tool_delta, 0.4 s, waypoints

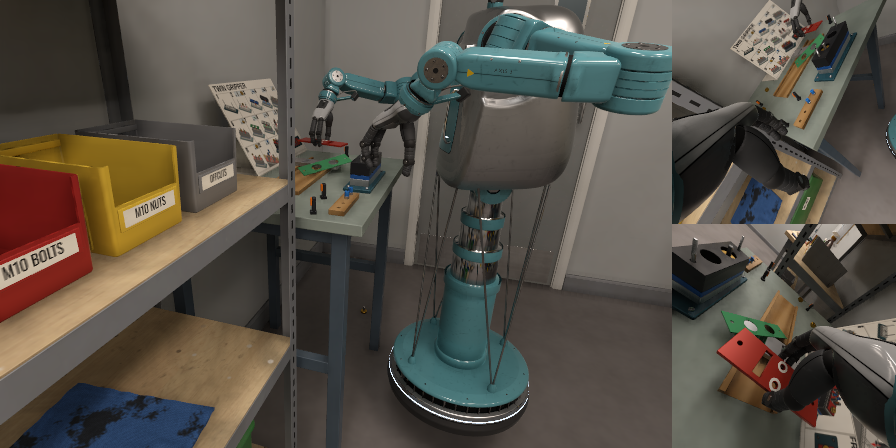R -39 281 1460, 1 100 0, -47 1 -88, 52, tips 15 13 125, 24 80 126, 7 80 125. L 114 208 840, 0 100 0, 71 0 -70, 70, tips 15 -4 124, 21 -89 125, 4 -89 125. Base. Camera 1210, 1 37 93, 100 -3 0

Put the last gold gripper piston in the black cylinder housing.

R505501486499500519485t500507500i499497500m500496499 L500500500500500500501t500499500i500499500m500499500 B500500500
